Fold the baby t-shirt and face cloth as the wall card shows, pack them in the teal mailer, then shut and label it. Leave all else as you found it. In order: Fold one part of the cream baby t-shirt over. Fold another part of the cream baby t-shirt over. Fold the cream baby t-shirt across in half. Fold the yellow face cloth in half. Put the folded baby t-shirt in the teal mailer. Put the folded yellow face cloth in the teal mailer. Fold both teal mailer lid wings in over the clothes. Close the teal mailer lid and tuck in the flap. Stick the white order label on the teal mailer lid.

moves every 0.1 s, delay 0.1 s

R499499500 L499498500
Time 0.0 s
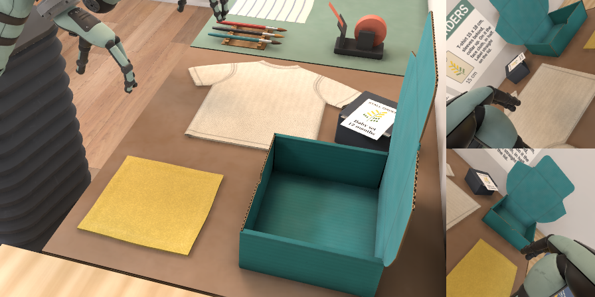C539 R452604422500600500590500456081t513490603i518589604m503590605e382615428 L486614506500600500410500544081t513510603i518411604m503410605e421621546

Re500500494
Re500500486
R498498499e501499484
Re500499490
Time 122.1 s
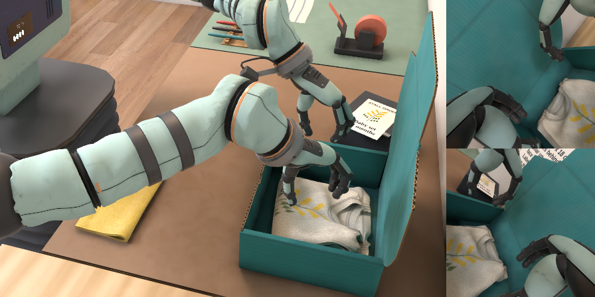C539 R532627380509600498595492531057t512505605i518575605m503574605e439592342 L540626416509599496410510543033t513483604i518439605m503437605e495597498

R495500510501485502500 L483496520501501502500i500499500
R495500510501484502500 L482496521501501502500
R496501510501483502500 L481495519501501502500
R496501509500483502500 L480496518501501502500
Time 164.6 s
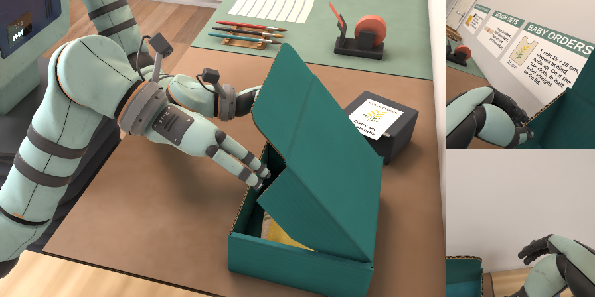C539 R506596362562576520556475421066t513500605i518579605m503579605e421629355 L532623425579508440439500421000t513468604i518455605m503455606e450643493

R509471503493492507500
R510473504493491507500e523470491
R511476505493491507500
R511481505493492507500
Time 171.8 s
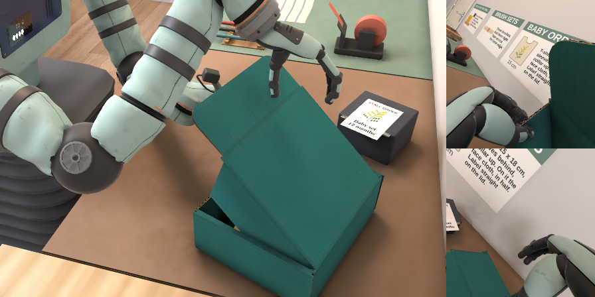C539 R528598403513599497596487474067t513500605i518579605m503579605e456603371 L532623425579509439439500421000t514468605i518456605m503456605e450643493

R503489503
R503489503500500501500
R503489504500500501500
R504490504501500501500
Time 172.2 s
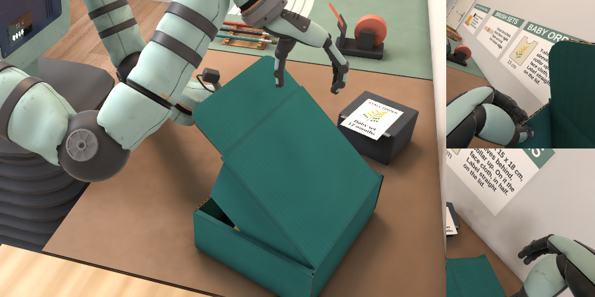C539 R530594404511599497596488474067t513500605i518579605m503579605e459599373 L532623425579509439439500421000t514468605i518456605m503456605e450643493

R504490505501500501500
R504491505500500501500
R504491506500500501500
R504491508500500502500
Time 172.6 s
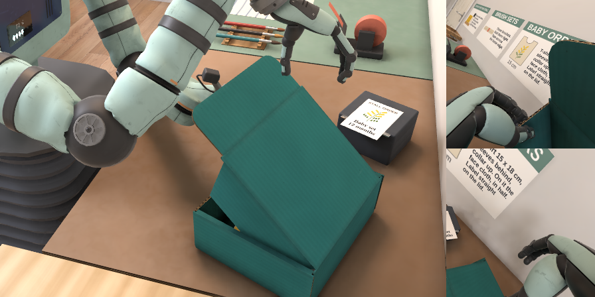C539 R532591406509600498596491473067t513500605i518579605m503579605e461595375 L532623425579509439439500421000t514468605i518456605m503456605e450643493

R506491510500500502500
R507491511501500502500
R506492511 Lt500491497m501503499
R505492511500500501500
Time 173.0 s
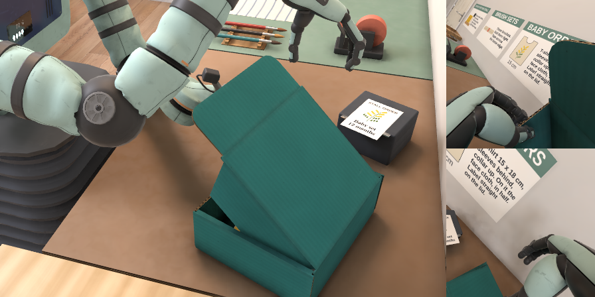C539 R535588409505600498596494473067t513500605i518579605m503579605e464590380 L532623425579509439439500421000t514468605i518456605m503456605e450643493

R504493510500500501500
R503495508
R501496505
R500497501500500500500
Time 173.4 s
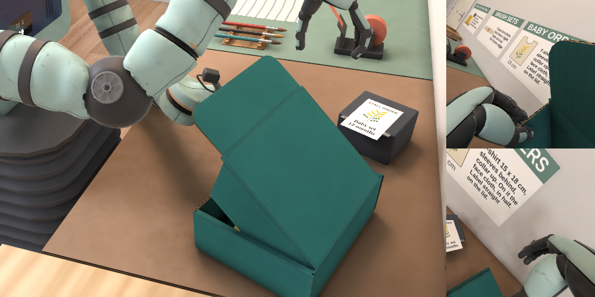C539 R538585414504600499596496473067t513500605i518579605m503579605e466586384 L532623425579509439439500421000t513468605i518456605m504456605e450643493

R499498500
hold
R498499501 Lt500489496i499504499
R495502502500502500500 Lt502481492i499509497m500506497
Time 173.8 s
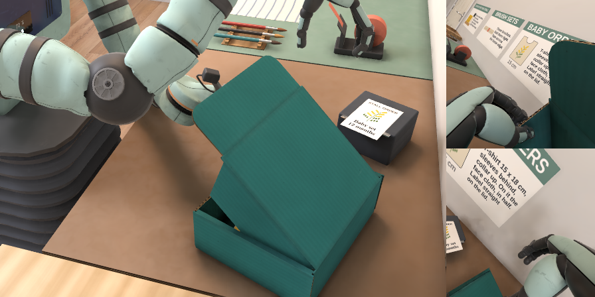C539 R538585414504600499596496473067t513500605i518579605m503579605e466585384 L532623425579509439439500421000t513468605i518456605m504456605e450643493

R492504504500504500500 Lt503472485i498515493m500510495
R490506506500505500500 Lt504471484i499516492
R488508507500506500500 Lm501511495
R487509507500507500500 Lm502511494
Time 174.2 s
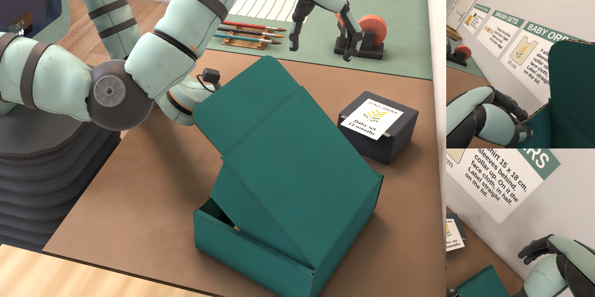C539 R535587415504600499595496468067t513500605i518579605m503579605e465588385 L532623425579509439439500421000t513467604i519457605m502457605e450643493

R487509508500507500500
R488508508500506500500e499508503
R489507507500505501500e499504499 Lm498509495
R490506506500504501500e499502498
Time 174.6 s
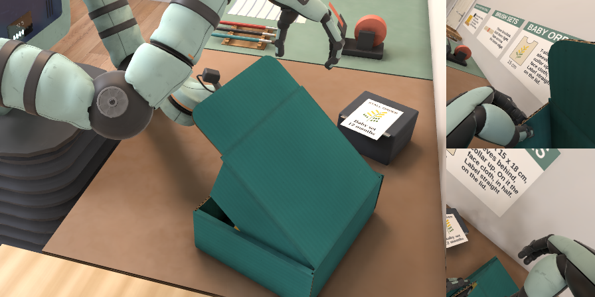C539 R530592419504600498591496458067t513500605i518579605m503579605e464593386 L532623425579509440439500421000t513467604i516457605m507457605e450643493

R491505506500503500500e499501497
R493504505500502500500e499499496
R494503503e500497496
R494502503500501500500e500497495
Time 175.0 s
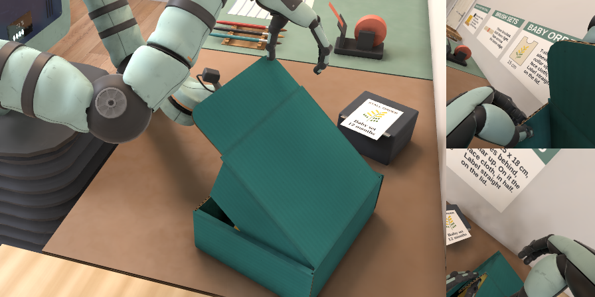C539 R527595420504600498589496455067t513500605i518579605m503579605e464594385 L532623425579509440439500421000t513466604i516457605m505456605e450643493

R495503503e500497495
R496503503e500497495 Lm499510494
R495503503e499497495
R495504503e499498495
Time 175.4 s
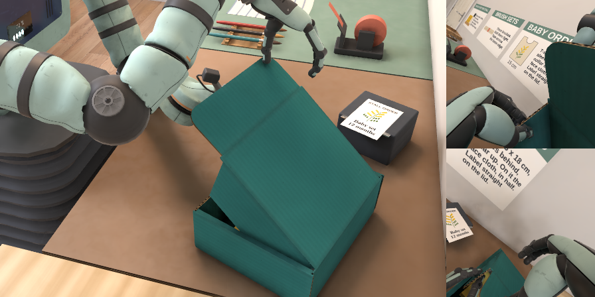C539 R525597422504600498589496454066t513500605i518579605m503579605e464592382 L532623425579509440439500421000t512466604i516457605m502456605e450643493

R496505502e499499495
R496506502e499499495
R496506502t499500499e499499496
R497505502e499499496
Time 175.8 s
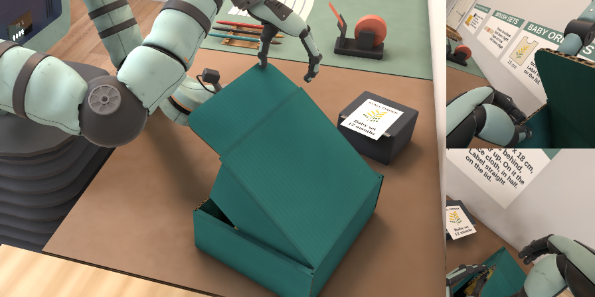C539 R524600422504600498589496454066t513500605i518579605m503579605e463591380 L532623425579509440439500421000t511466604i516457605m501456605e450643493

R497505501e499499496
R497505501e499499496
R498504500e499499496
R498502500t499501501e500500498
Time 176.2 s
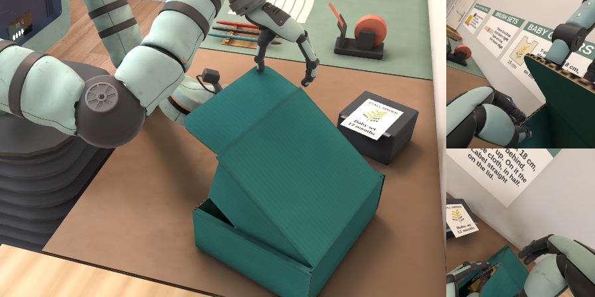C539 R523602423504600499589496454067t513500604i518579605m503579605e463590378 L532623425579508439439500421000t511466604i516457605m501456605e450643493

hold
Rt498501501
hold
hold
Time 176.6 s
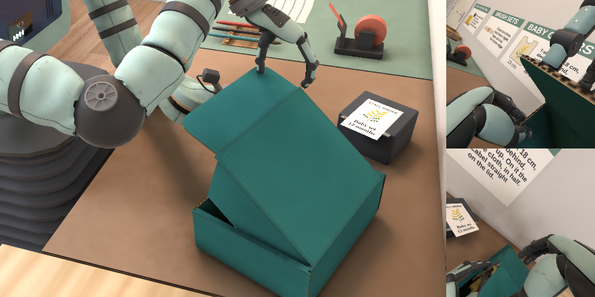C539 R523603423503600499589496454067t514500605i518579605m503579605e463589377 L532623425579508439439500421000t511466604i516457605m501456605e450643493

R498502501
R497505501t498501500
R497506501
R498506501
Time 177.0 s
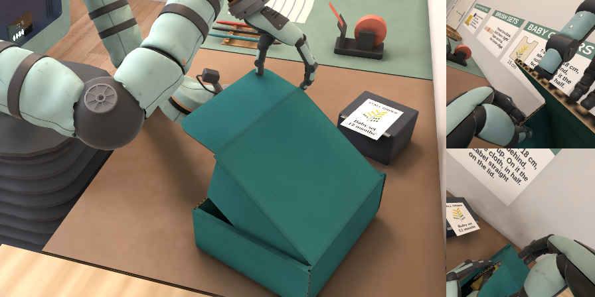C539 R523604423503600499589496454067t513500605i518579605m503579605e463590377 L532623425579508439439500421000t511466604i516457605m501456605e450643493

R498506501
R498507501t497502499 Lt505471484i500515493m503511494
R498507500
R499507500
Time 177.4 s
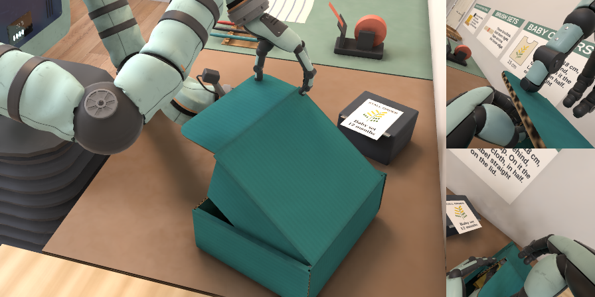C539 R523607423503600499589496454067t513499604i518579605m503579605e463592377 L532623425579508439439500421000t512466604i517457605m503456605e450643493

R499507500
R499506500
R499504499
R499503499t498502501
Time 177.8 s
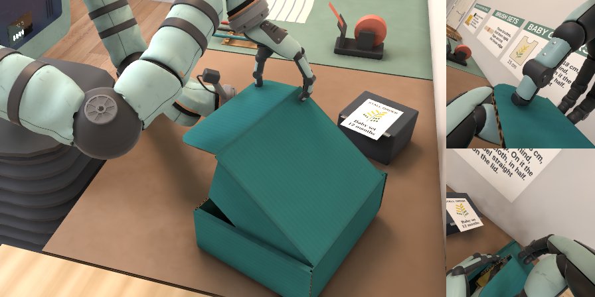C539 R523609423503600499589496454066t512500604i518579605m503579605e462594377 L532623425579508439439500421000t512466604i518457605m505456605e450643493

R499502500
hold
hold
Rt499503500 Lt505471484m499511495
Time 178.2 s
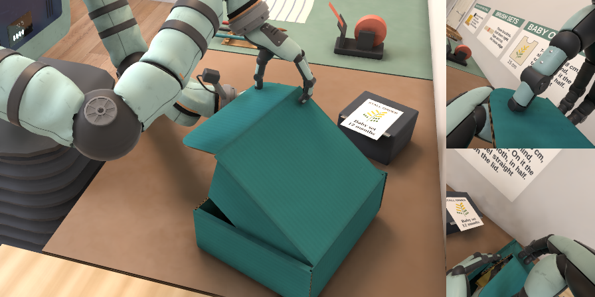C539 R523610423503600499589496454067t512499605i518579605m503579605e462595377 L532623425579508439439500421000t512466604i518457605m505456605e450643493

Rt499499500i500503500m500504500
R499498498t499493499i500506500m500509500
R499496497500500500500t499491499
R499495497t499492498i500504500
R498495497500501501500t499494498i500503500
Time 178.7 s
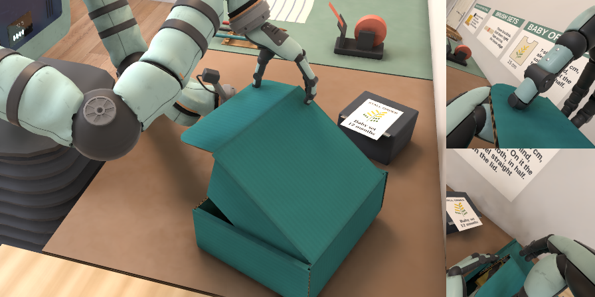C539 R523609422503600499588497454081t513492604i518585605m503587605e462594376 L532623425579508439439500421000t513466604i518457605m506456606e450643493

R498494497
R498494496500501500500
R496495493500501501500t499500499
R494496491500501501500t499502500e498493489 Lt505471484i498514493m498511493
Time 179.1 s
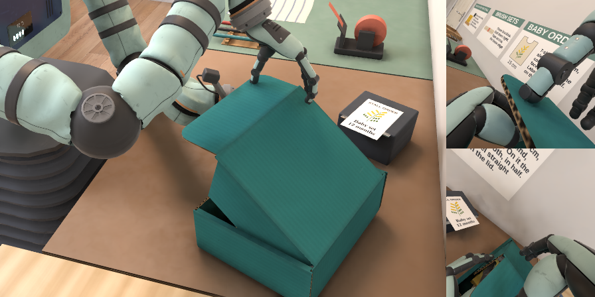C539 R523608421502600499588498452081t513489603i518586605m503587605e462593376 L532623425579508439439500421000t513466604i518457605m506456606e450643493

R491496488501502501500t499504501e496488484
R489496486501503502500t499505501e495490483
R489496486501503502500t499506502e494489483
R489498486501502502500t500506501e494487482
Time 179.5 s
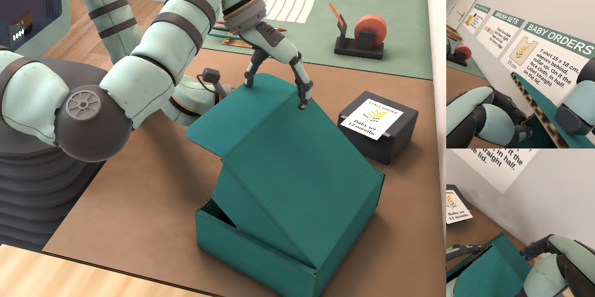C539 R519606415499600501586501449081t513492603i518586605m503587605e460588369 L532623425579509440439500421000t512466604i516457605m503456605e450643493

R489498486501502502500t500505501
R490499487501502502500t500504501
R490499487501502502500t499501500
R490499488501502502500t499500500
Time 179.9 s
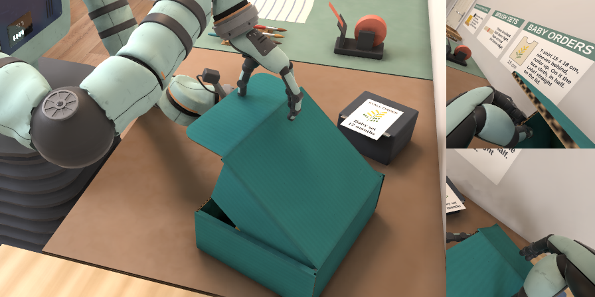C539 R516606409497600502584504447077t513497604i518586605m503587605e457584361 L532623425579509440439501421000t512466604i516457605m502456605e450643493

R491499490501502501500
R493499493500502501500
R496499496t499499499
R498499500
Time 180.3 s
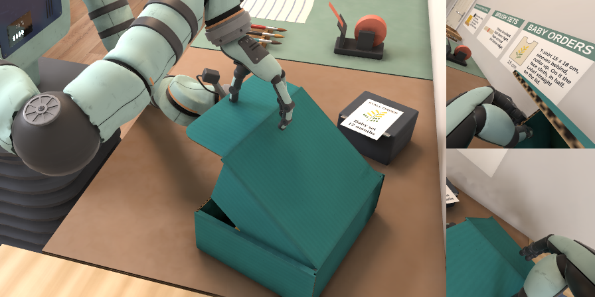C539 R512606404495600504583507444077t513497604i518586605m503587605e455582357 L532623425579508440439501421000t512466604i516457605m502456605e450643493

hold
hold
hold
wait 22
R500501500502500502500
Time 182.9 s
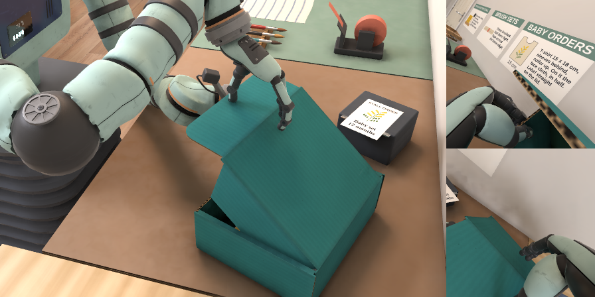C539 R512606404494600504582507444078t513496603i518586605m503587605e455582357 L532623425579509440439501421000t512466604i516457605m502456605e450643493

R502503499503500504500
R501504499
R499504500
R498504501
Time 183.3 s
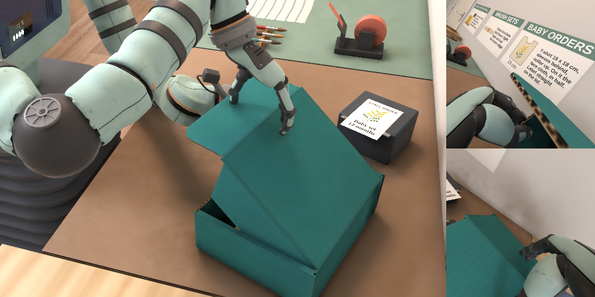C539 R513608404490599507582512444079t513495603i518586605m503587605e455583357 L532623425579509440439501421000t512466604i516457605m502456605e450643493

R498504501499500498500
R499505501
R499505501499500498500
R498504501498500498500
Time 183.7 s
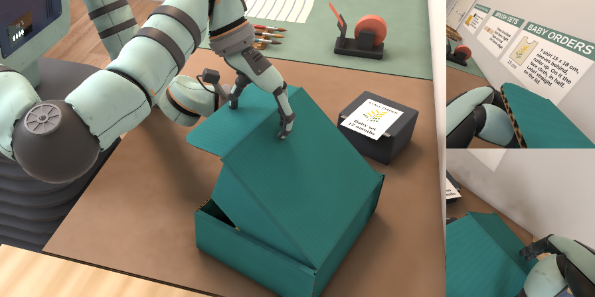C539 R513610404492599506582510444079t513495603i518586605m503587605e454585357 L532623425579509440439501421000t512466604i516457605m502456605e450643493

R498502501
R499501501e500508502
hold
Rt500501500
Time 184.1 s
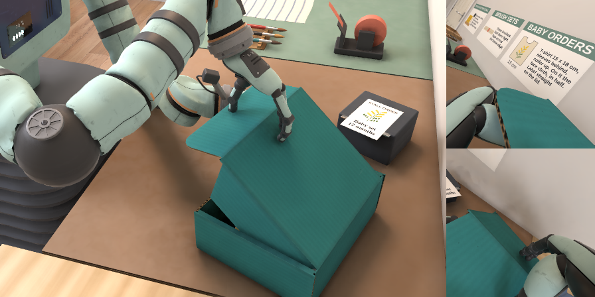C539 R513612404492600505582509444079t513495603i518586605m503587605e454587357 L532623425579509440439501421000t512466604i516457605m502456605e450643493

hold
hold
hold
hold
hold
hold
hold
hold
hold
Rt501501500
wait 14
Lt503483493i500508497m501506497
Lt500498500i500501500m500501500
Lt500501500i500499500m500499500
Lt501501500i500499500m500499500
Lt501501499i500498499m500498499
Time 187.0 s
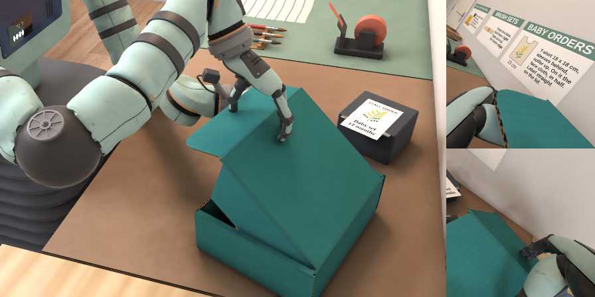C539 R513612404493600505582509444079t513495603i518586605m503587605e454587357 L532623425579508440439500421001t511469605i516455605m502455606e450643493

Lt501502499i500498499m500498499
Lt501508500i500491500m500491500
Lt501509500i501490500m501491500
Lt501506500
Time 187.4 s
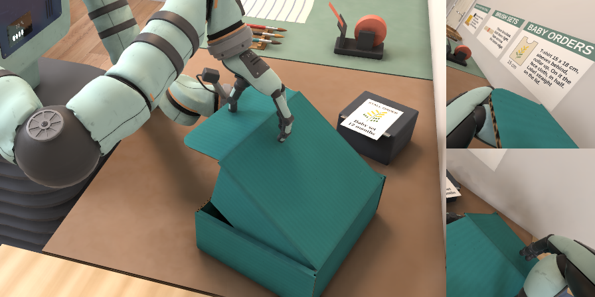C539 R513612404493600505582509444079t514495603i518586605m503587605e454587357 L532623425579508439439500421007t512471604i516452605m502452605e450643493

Lt500502500i501497500
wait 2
L499498501
Rt500501500 L498498502
L497499503
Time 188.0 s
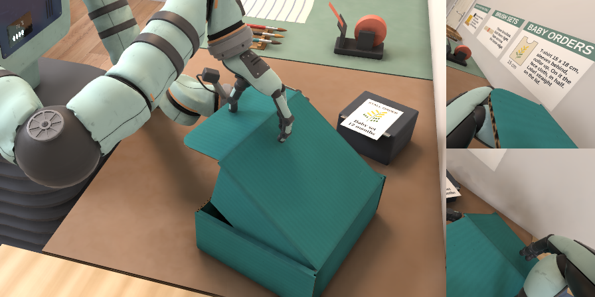C539 R513612404493600505582509444079t514495603i518586605m503587605e454587357 L532623425579509439439500421020t512477604i517445605m503445605e450643493

R499499500500500499500t499501500 L494499504
L490499506
L487500510
R499499501 L485500512
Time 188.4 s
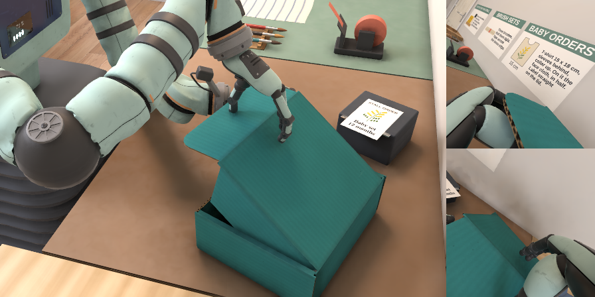C539 R513612404493600505582508444080t514495603i518586605m503587605e454588357 L529623427579509439439500421020t512477604i517445605m503445605e448645494

L485500513
L486499515500500500500e492505514
L487499517501501501500e494504517
L489498519501502501500
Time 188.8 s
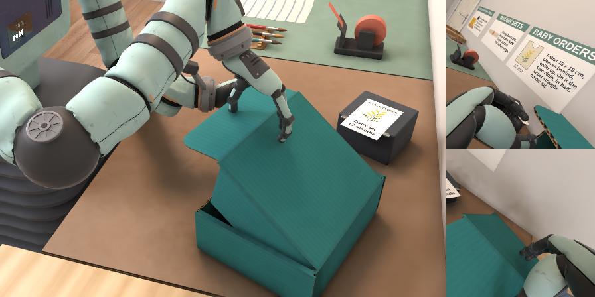C539 R513612404493600505582508444079t513495603i518586605m503587605e454587357 L523624433579509439439500421020t512477604i517445605m503445605e442648500

L491497522501503502500
L493497523502503502500
L495497522503503502500
L499496520503504503500
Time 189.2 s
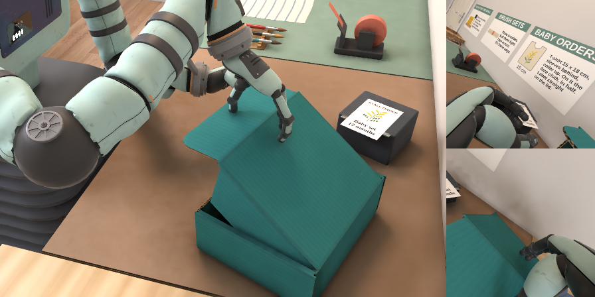C539 R513612404493600505582508444079t513495603i518586605m503587605e454588357 L519623442575513436435500424020t512477604i517445605m503445605e439650509

L503495519503504503500e505499518
L504493518503503503500e508498516
L505492517503503503500
L504492515502503502500
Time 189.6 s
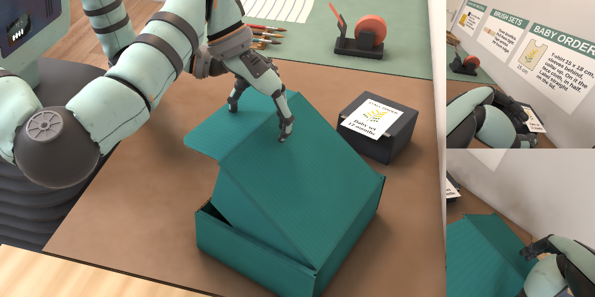C539 R513612404493600505582508444080t513495603i518586605m503587605e454588357 L520621450571520432431500428020t512477604i517445605m503445605e439650517

L503493512502502502500
L502495509502501502500
hold
hold
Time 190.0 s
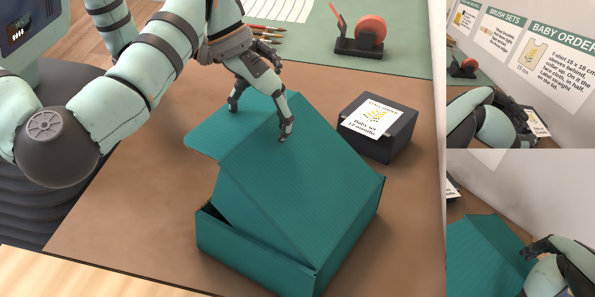C539 R513612404493600505582508444079t513495603i518586605m503587605e454588357 L521620455568524431429500430020t512477604i517445605m503445605e441649521

hold
hold
hold
L500499499
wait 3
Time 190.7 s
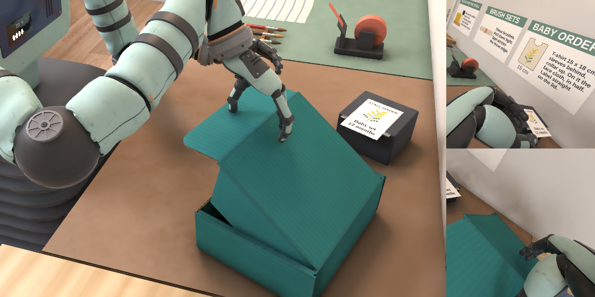C539 R513612404493600505582508444080t513495603i518586605m503587605e454588357 L521620455568524431429500430020t512477604i517445605m503445605e441649521

hold
hold
hold
hold
hold
hold
hold
hold
hold
Rt500501500
hold
hold
hold
hold
hold
hold
hold
hold
hold
hold
hold
hold
hold
Rt501501500
hold
hold
hold
hold
hold
hold
hold
Rt500501500
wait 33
Rt501501500
hold
hold
hold
hold
hold
hold
hold
hold
hold
hold
hold
hold
hold
hold
hold
hold
hold
hold
L499499500500501500500t500501500i501498500m500499500
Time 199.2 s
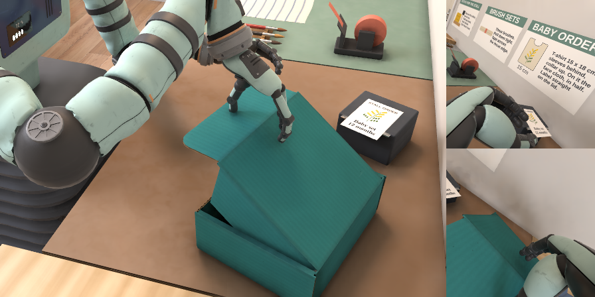C539 R513612404493600505582508444079t514495602i518586605m503587605e454588357 L521620455568524431429500430020t512477604i517445605m503445605e441649521

L501500499500503500500t500507500i501493500m500493500
L503501498500505500500t500512500i500488500m500488500
L504502497500507500500t500516500i500484500m500484500
L505502496500508500500t500518500i500482500m500482500e514494515
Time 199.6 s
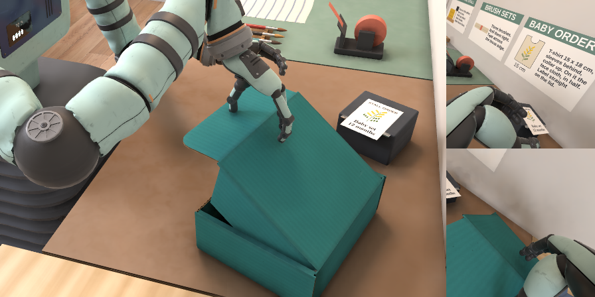C539 R513612404493600505582508444079t514495602i518586605m503587605e454588357 L522621454564525427425500434036t512485604i518436605m503436605e442648523

L506502496501508500500t500519500i500482500m500482500
L507503495501509500500
L507503495501510500500
L507504495501511500500
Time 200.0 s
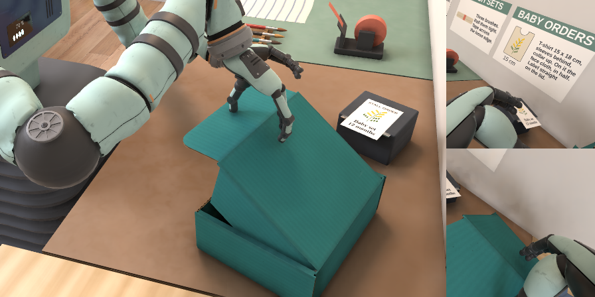C539 R513612404493600505582508444079t514495602i518586605m503587605e454588357 L525622451554525420417501444077t512505604i518416605m503417605e448646529

L507504494501511500500
L508504493500511500500
L508504493500510501500e519484515
L507503493501510501500e520484513
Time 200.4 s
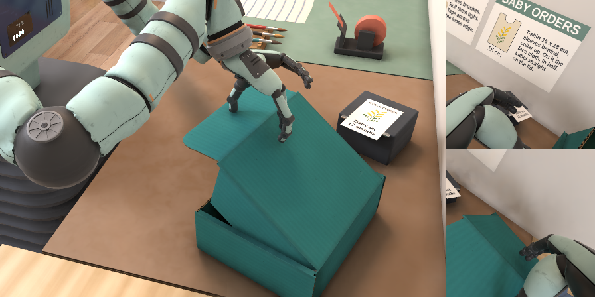C539 R513612404493600505582508444079t514495602i518586605m503587605e454588357 L529625448540526412409501459078t512506604i518415605m503416605e454641536

L507504493501510500500e517485510
L507504493501509500500e516486508
L507503493501509500500
L507504492501509500500
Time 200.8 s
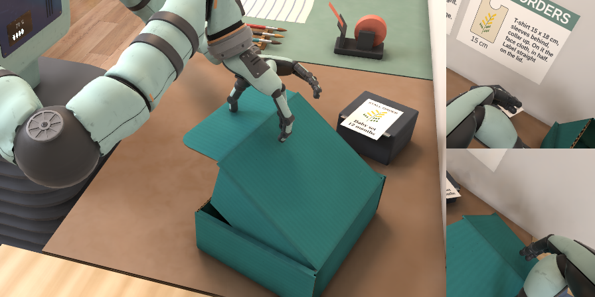C539 R513612404493600505582508444079t514495602i518586605m503587605e454587357 L532627445527527408404501472078t512506604i518415605m503416605e462634541

L507504490500508500500
L507504489500508500500
L507504489501509500500
L508505489501509501500
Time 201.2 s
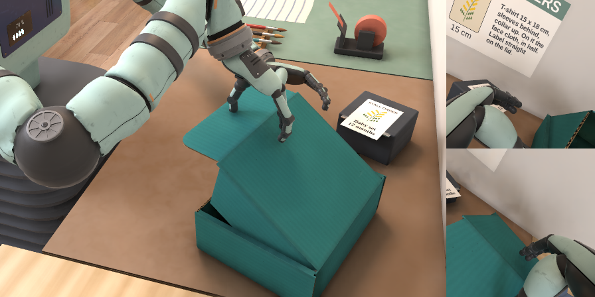C539 R513612404493600505582508444079t514495602i518586605m503587605e454588357 L535630440515528405401501485078t512506604i518415605m503416605e468629541

L508504489501508501500
L506503488501507500500
L505503489501506500500
L505503491501506500500
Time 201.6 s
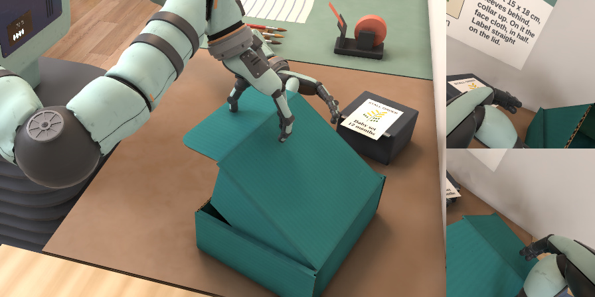C539 R513612404493600505582508444079t514495602i518586605m503587605e454587357 L539632435503529404400500497078t512506604i518415605m503416605e476623540

L504502493501505500500
L503501495500504500500
L501500497
hold
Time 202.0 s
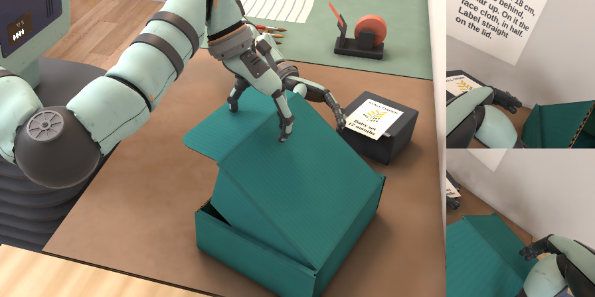C539 R513612404493600505582508444079t514495602i518586605m503587605e454587357 L541634432496529404400500504078t512506604i518415605m503416605e481618538

hold
hold
hold
hold
hold
hold
hold
L499498500
hold
hold
hold
Rt500501500
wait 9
L498500495
L498502490
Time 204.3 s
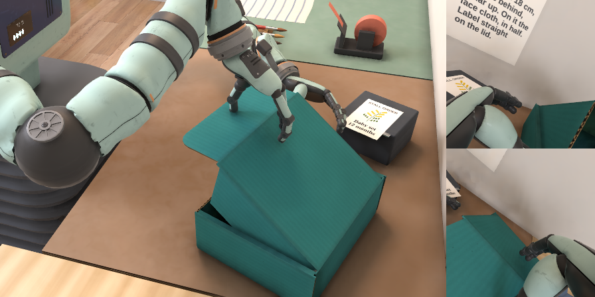C539 R513612404493600505582508444079t514495602i518586605m503587605e454587357 L541634432496529404400500504078t512506604i518415605m503416605e481618537

L498504487
L498505485
L498504485
L498504485
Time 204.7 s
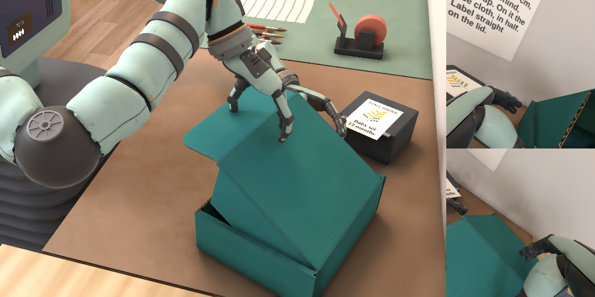C539 R513612404493600505582508444079t514495602i518586605m503587605e454587357 L540636426496529404400500504079t512506604i518415605m503416605e481620532

L498503488t501499500
L499502491
L500501494
L501499496
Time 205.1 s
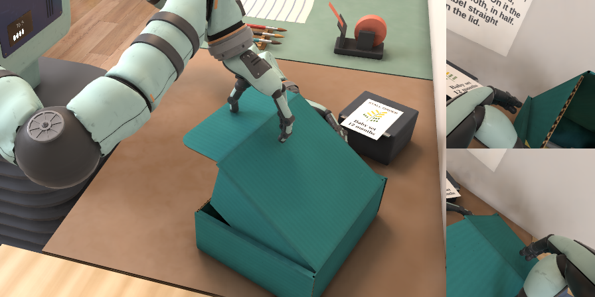C539 R513612404493600505582508444078t514496602i518586605m503587605e454587357 L540639421496529404400500504078t512506604i518415605m503416605e481622527

L501499498t501500501
L501499498
Lt502500501
hold
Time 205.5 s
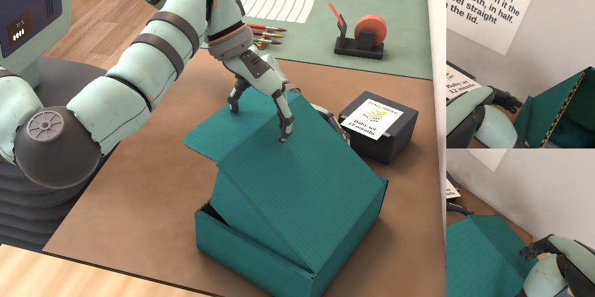C539 R513612404493600505582508444078t514496602i518586605m503587605e454587357 L541639420496529404400500504078t512506604i518415605m503416605e481622525

hold
Rt499500500
Lt501498500
hold
